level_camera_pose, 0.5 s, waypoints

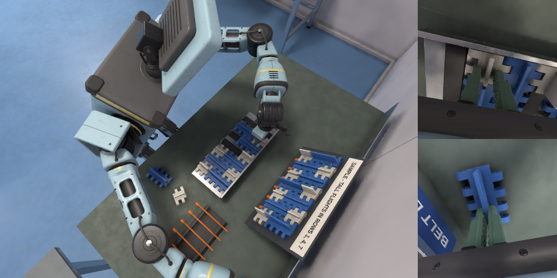R 109 916 -138, -1 100 0, -65 -1 76, 5. L 213 893 429, 0 100 0, -66 0 -75, 20. Base. Camera 962, -1 90 43, 100 1 0
R527729215499600500435499576005 L553723357500600500434500425020 B500500500

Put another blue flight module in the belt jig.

R525711233500600500427500569000 L553713375500600500450500413022
